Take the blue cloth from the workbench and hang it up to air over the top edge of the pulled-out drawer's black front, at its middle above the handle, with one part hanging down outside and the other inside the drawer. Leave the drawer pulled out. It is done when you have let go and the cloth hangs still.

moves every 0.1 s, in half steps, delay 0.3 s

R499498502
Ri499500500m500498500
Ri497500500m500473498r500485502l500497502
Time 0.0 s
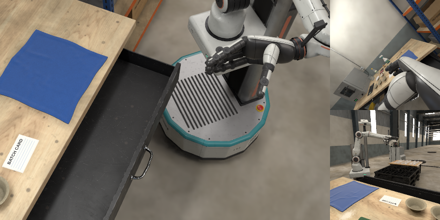C560 R561734410439511422422512562136t521485675i530648677m506649678r482650673l460647646e590714536

Ri494500500m501437479r501441491l502469509
Ri493500499m502424446r502417458l509424494
Rm503447440r503432425l510415454
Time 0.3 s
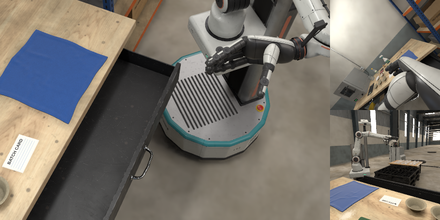C560 R561733410439511422422512562136t521485675i530648677m506649678r482650673l460647646e590714536

Rm502480459r502471436l506449436
Rm501496485r501495468l501487452
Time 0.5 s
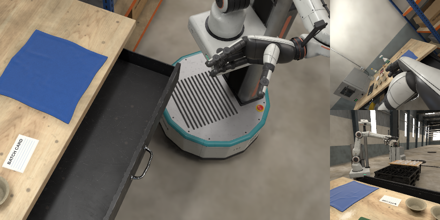C560 R561733410439511422422512562125t521485675i526648677m506614673r482624674l461637651e591714536

Rm500499491r501500493l500501483
Rt500502501i500503499r501500498l501500495
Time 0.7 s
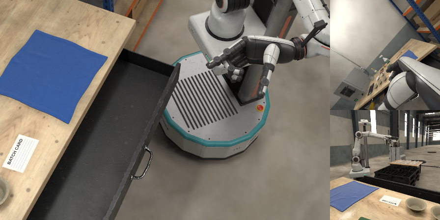C560 R561733410439511421422512562099t521484675i522644678m508566627r484561627l468567636e590714536

R485506509503500499500r500501498l501500497
R465516519509500500500t500501500i500501500l501501496
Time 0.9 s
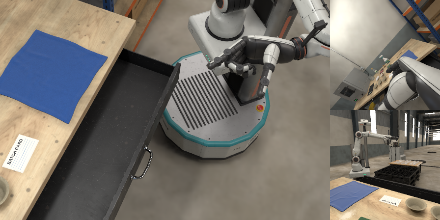C560 R561733410439511422422512562097t521484675i522643678m509562612r485557596l469554592e591714536

R443524529514498498500t500505501i499500500
R427532535520498496500i500497501m500500499r500500499l500501498
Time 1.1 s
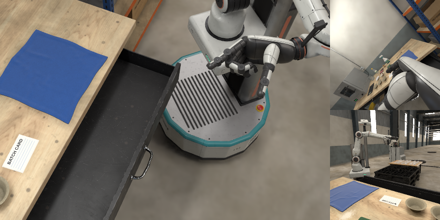C560 R561733410439511422422512562096t521485675i522643678m509562607r486556595l469554589e590714536

R418538540522500495500t500512503i500488503m500500496r500500497l500501497
R415540542522500495500t500505500i500496500m500501500r500500501l500501500
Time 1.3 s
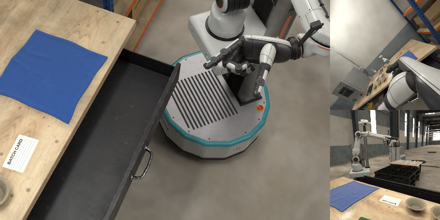C560 R558735412439514422423510562094t522486676i522643678m509561606r486557594l470554586e589714538

R413540542520500494500t500503500m500500501
R413540542521502492500t500500499i500503498r500500502l501500501
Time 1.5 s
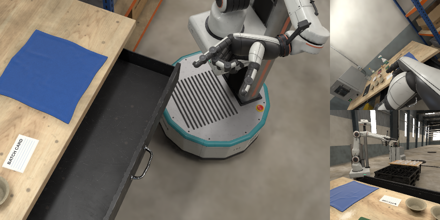C560 R550739415440520422422507562091t522489676i521642678m509561606r486557593l470555585e587713543

R415540542521502492500t500502499i500498499
R416540541519502491500t500503500i500496500
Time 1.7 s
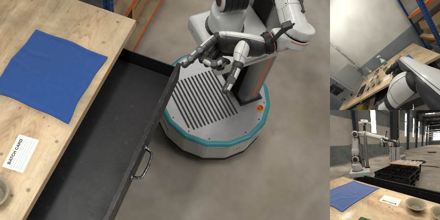C560 R540744419441527424422503562080t522496678i522634680m509562604r486557592l469556584e585712548

R413540542519504491500t500508500i500491500
R413540542518504490500t500505500i500495500
